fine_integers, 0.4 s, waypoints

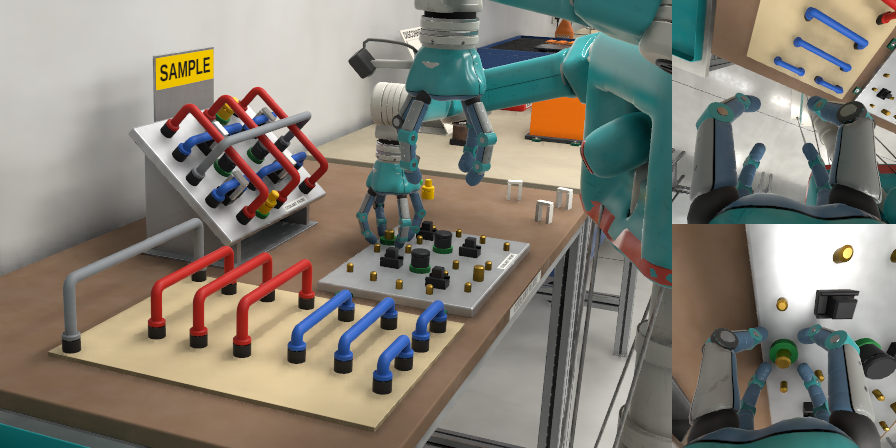R 411 -218 22, 0 0 -100, -35 94 0, 51, tips 0 -32 123, 29 0 123, 0 32 123, -30 0 123. L 398 299 253, 0 -1 -100, 71 -71 0, 70, tips 0 42 123, 41 0 123, 0 -42 123, -41 0 123. Base. Camera 520 1317 477, -1 -96 -27, -100 0 3
41097,-21802,2193,5566,-30901,2,5068,0,-3195,12276,2877,0,12258,0,3213,12265,-3024,0,12259,39821,29909,25306,28992,11974,-63,6991,0,4180,12320,4149,0,12315,0,-4151,12316,-4147,0,12315,0,0,0

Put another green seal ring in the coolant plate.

41142,-21736,2225,5566,-30901,2,2584,0,-2437,12121,2070,0,12004,0,2204,12010,-2170,0,12003,39854,29839,25353,29088,11749,-38,6980,0,4130,12352,4212,0,12278,0,-4210,12279,-4210,0,12278,-52,0,0
